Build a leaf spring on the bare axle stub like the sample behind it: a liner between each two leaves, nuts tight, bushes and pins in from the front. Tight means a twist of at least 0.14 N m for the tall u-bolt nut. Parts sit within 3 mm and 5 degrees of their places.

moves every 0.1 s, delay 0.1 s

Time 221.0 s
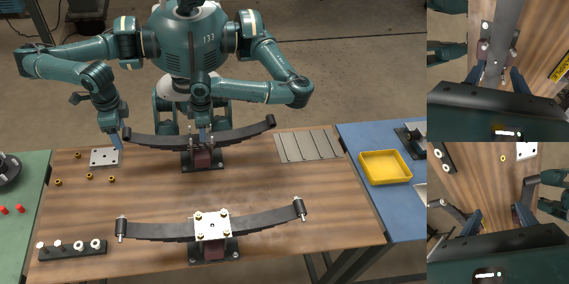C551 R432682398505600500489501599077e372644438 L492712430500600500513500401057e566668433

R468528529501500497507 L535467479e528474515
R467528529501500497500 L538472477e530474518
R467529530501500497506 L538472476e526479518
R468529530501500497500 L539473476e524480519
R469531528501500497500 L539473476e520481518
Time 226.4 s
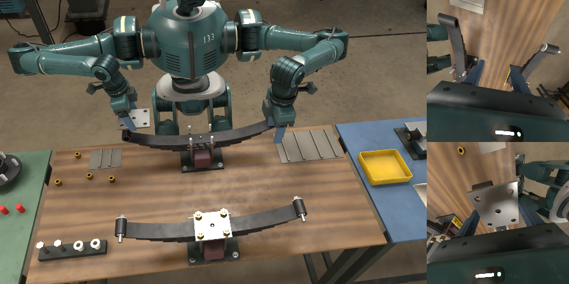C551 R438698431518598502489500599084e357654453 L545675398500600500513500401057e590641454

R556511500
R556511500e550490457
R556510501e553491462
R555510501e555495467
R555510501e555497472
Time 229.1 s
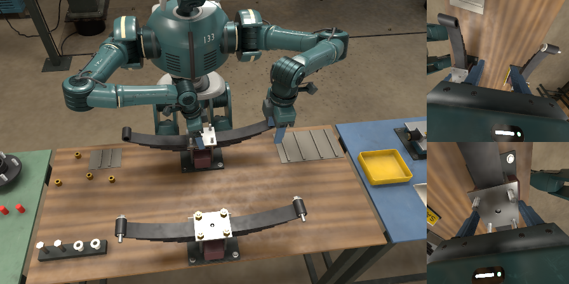C551 R490722432519598502488500599084e407655417 L545676398500600500513500401057e590641454

R500499500500500500512
hold
hold
R499499500
R499488500500501500500
R497474500501503500492
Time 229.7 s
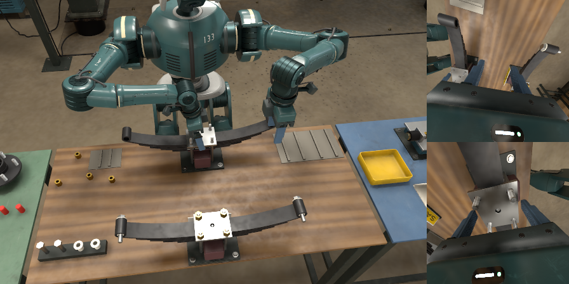C551 R490722432519598502488500599096e407655417 L545676398500600500513500401057e590641454

R490462498501506501500
R481457496501509502493
R468463492502510502500
R457475489502511503493e458487519
R450487487502511503500
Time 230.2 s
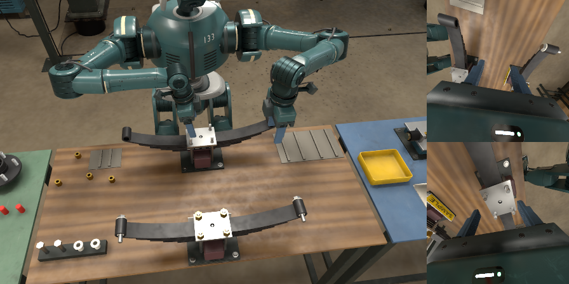C551 R482704430517598501501499600081e398647421 L545676398500600500513500401057e590641454

R447495487502511503492
R446500487502511503500
R445500486501511503493
R446500486501511503500
R446500487501512503493e463509535
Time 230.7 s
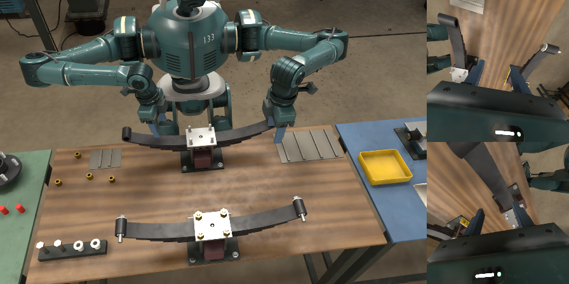C551 R454700423513599501521496598059e373649435 L545676398500600500513500401057e590641454

R446500487501512503500e467508536
R446500486501511503493
R446500486501511503500
R446500486501511503493
R446499486501511503500
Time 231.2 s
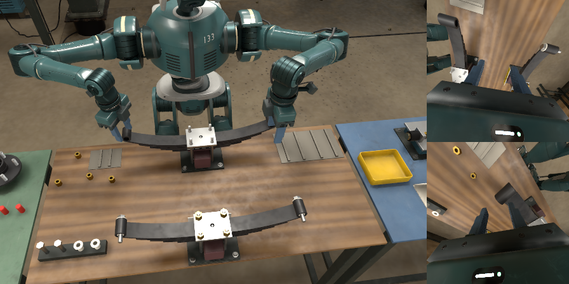C551 R426700416510600501541495591045e357654453 L545676398500600500513500401057e590641454

R446500487500512503494
R446500487500512503500
R446500486500511503500
R446500486500511502500
R447502486500512502500
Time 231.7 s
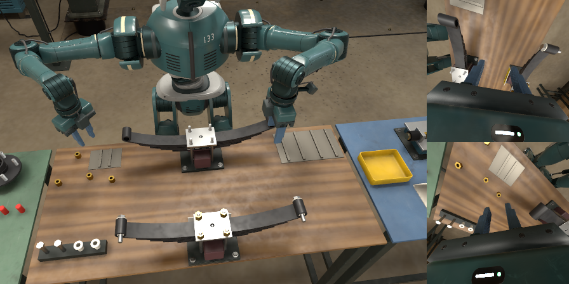C551 R398700410506600500559496581032e350660467 L545676398500600500513500401057e590641454

R448507487500512503500
R450515487500511503500
R455527488500511503500
R463537490500511503500
R474545492500509502500
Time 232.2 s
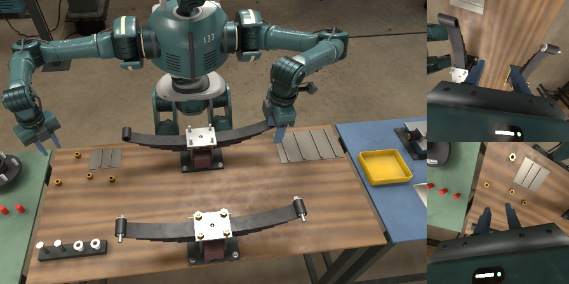C551 R371706403502600500575498566032e348663474 L545676398500600500513500401057e590641454

R484551495499505501500
R493553497499502501500
R497551499
R500542499
R501530500
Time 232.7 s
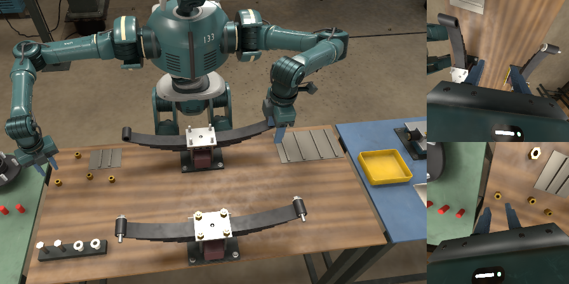C551 R363732401500600500580500560032e348666474 L545675398500600500513500401057e590641454

R501516500
hold
hold
hold
hold
R500502500500496500500
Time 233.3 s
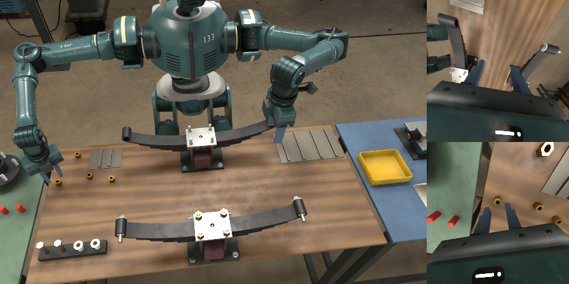C551 R363740401500600500580500560032e348667472 L545676398500600500513500401057e590641454

R499505501500492500500
R499507501500487500500
R499509502500484500500
R499509502500484500500
R499510502500486500500
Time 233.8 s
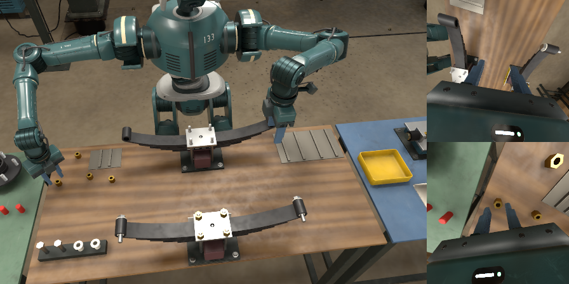C551 R362743402500600500567500575032e348667472 L545676398500600500513500401057e590641454

R499515501500491500500
R500520500
R500518500
R500513500
R500506500
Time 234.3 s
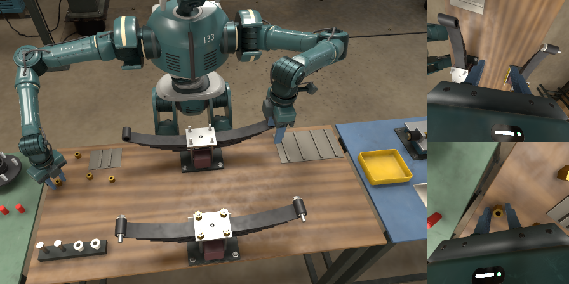C551 R362751402500600500558500581032e349668470 L545676398500600500513500401057e590641454

hold
hold
R501501500
R501500500500501500468
hold
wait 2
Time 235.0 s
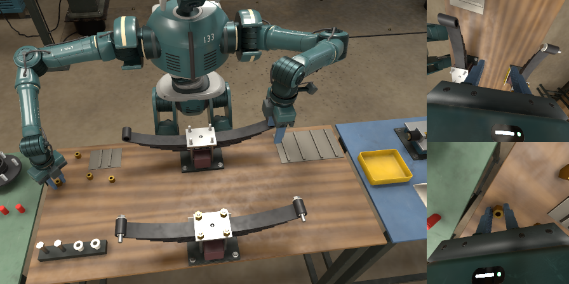C551 R362752402500600500559500581021e349668470 L545676398500600500513500401057e590641454

hold
hold
R499497501
R499486501
R500472500
R501458499
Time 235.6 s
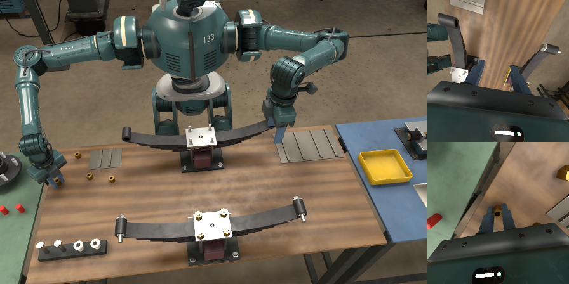C551 R362750403500600500559500581018e349668471 L545676398500600500513500401057e590641454

R501448500500499500500
R504444502500495500500
R509445504500489500500
R518449505501477500500
R526454507501466500500
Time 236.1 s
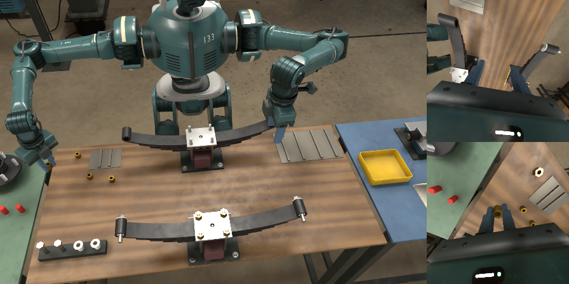C551 R364724403500600499553501585018e347665476 L545676398500600500513500401057e590641454

R535462510501460500500
R542469513500459500500
R547477514500459500500
R550484515501459500500
R552489515501459500500e506493482
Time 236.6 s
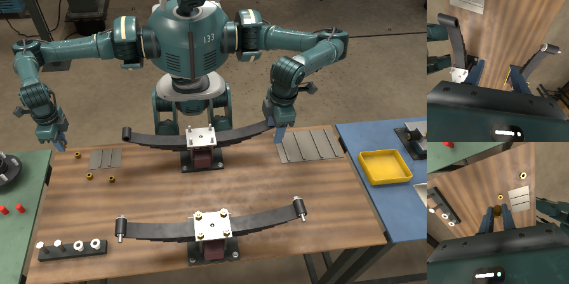C551 R383705409500600499487501599018e348664473 L545676398500600500513500401057e590641454

R553491515500459499500e508491479
R553491516500459499500e509491476
R552491516501460500500e512490471
R552491515501460500500
R553491515501460499500
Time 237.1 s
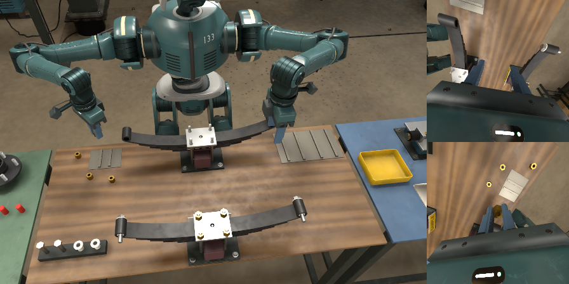C551 R410699417500600500423500564018e352659461 L545676398500600500513500401057e590641454

R553491515500460499500
R552491516500460499500
R552491516500459500500
R552491515501459500500e539483462
R552491515501460499500
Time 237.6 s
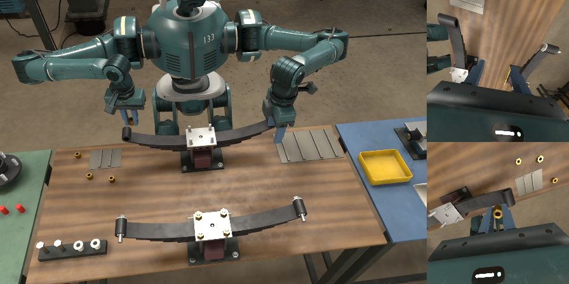C551 R438694424500600500400500495018e366653441 L545675398500600500513500401057e590641454

R552490516500460499500
R552492516500460499500
R552496516500460500500
R551506515500460500500e554499476
R547518514500460499500e551507481
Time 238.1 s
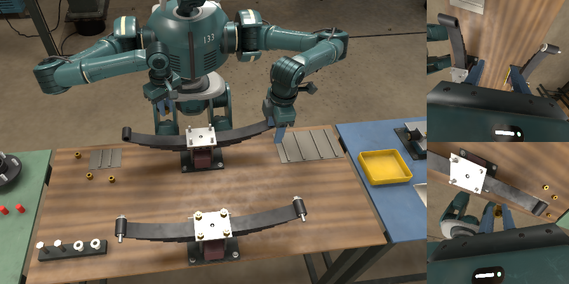C551 R465690432500600500430500429018e392647423 L545676398500600500513500401057e590641454

R537532511501463499500e539519485
R525541507500468499500e526526489
R513539503500480499500e513522494
R504531501e503518497
R500517500e500511499
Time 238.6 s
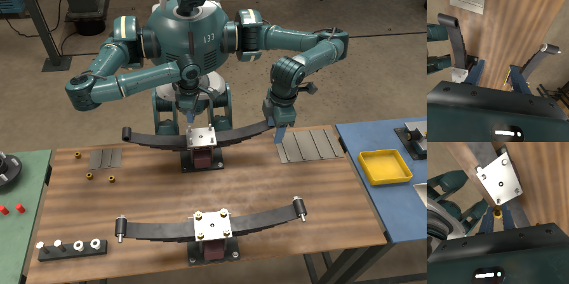C551 R482706437500600501482500402018e411655416 L545676397500600500513500401057e590641454

R500506500e500502500
Re500499500
hold
hold
hold
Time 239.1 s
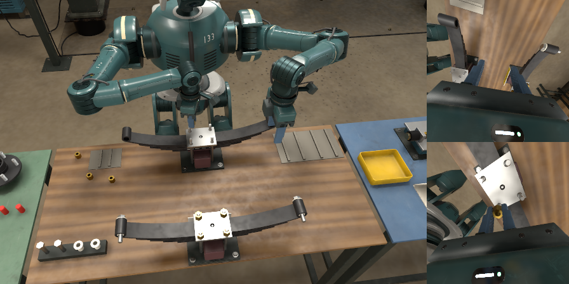C551 R483710437500600501483501401018e411658416 L545675398500600500513500401057e590641454

hold
R495503501
R490507501
R491508501
R496506501
R499505500
